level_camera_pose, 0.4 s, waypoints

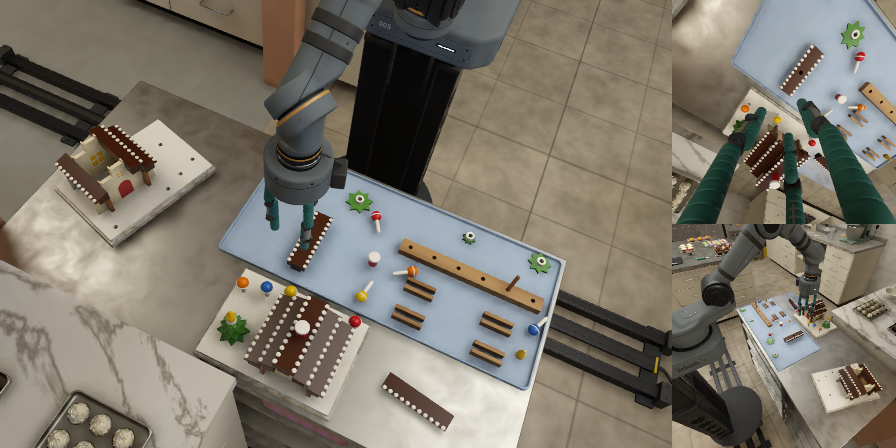R 1 823 497, 0 100 0, 57 0 82, 56. Base. Camera 1008, 7 85 52, 100 -8 0
R500706374500600500557500582056 B500500500

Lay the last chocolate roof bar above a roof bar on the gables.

B500624499
